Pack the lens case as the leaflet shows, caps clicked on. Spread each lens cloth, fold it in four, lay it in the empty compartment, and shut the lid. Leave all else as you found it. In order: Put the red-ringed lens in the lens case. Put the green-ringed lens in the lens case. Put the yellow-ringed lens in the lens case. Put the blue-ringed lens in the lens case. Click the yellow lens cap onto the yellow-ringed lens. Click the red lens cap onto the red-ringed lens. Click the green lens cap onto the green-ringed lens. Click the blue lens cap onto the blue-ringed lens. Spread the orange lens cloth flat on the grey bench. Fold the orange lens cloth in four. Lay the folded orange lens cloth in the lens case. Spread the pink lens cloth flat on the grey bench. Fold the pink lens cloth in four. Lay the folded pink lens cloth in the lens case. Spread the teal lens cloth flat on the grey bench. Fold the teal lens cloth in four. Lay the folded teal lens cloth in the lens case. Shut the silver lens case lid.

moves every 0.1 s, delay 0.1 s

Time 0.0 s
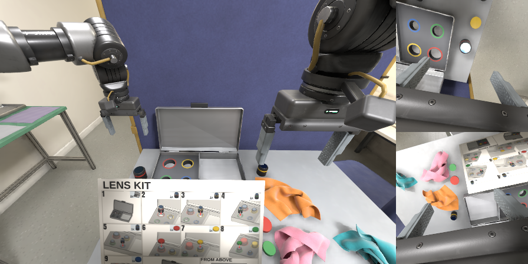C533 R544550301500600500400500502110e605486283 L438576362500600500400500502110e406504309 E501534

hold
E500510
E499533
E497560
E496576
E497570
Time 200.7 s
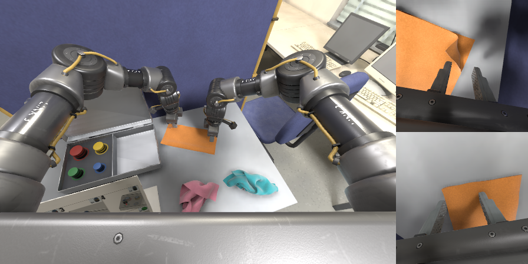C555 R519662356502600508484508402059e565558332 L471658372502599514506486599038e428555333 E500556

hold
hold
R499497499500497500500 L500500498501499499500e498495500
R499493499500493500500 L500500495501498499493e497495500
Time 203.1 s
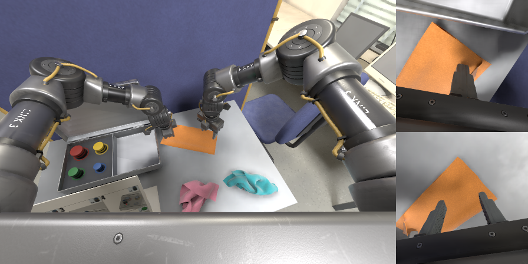C555 R513651351500600502577502436059e559543333 L465663363505595530475472592000e413561330 E500556

R497498498499484499500 L495499512e502496501
R497498497500484500500 L496499512
R498498498500484500500e500499500 L497498512
R498498498499484500500 L497498511
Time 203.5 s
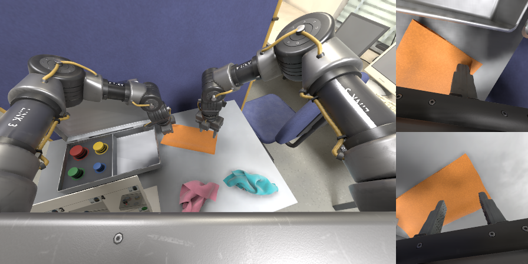C555 R512650350500600502589501454059e558541332 L463662368505595531475472592000e413559331 E500556

R498498497499484500500e499501500 L497496509
R497498497499485500500 L498493507
R497498497500486500500 L499490504
R498498498500487499500 L500489502
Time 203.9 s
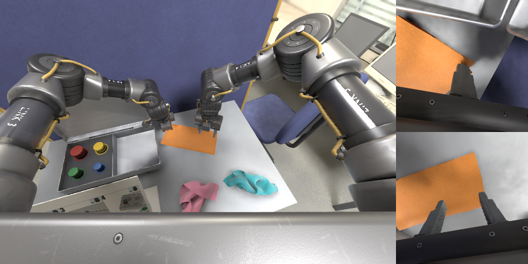C555 R511650349500600500596500473059e557541332 L463661371505595531475472592000e413558331 E500556

R499498499500490499500 L500490501
R499499499499493500500 L500494500
L500497500
hold
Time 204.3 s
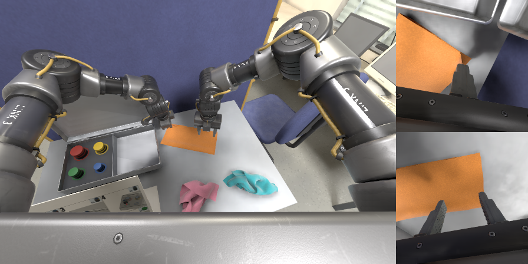C555 R511649349500600500599500484059e556540332 L463658371505595531475472592000e412556331 E500556

hold
hold
L500501502502499499500
L499502504503498499500
L498504505504497499500
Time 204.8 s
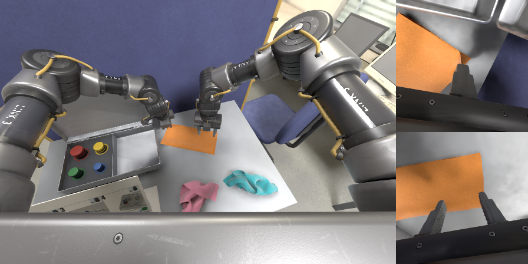C555 R511649349500600500599500484059e556540332 L463658371505595531474471592000e412556331 E500556

L498505506505497498500
L498507506
L498508507
L497509506501500500500
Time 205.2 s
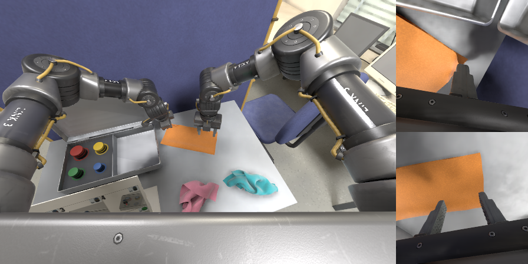C555 R511649349500600500599500484059e556540332 L462660374506593537470467589000e411560330 E500556

L498509503
L499505502
hold
L500496500
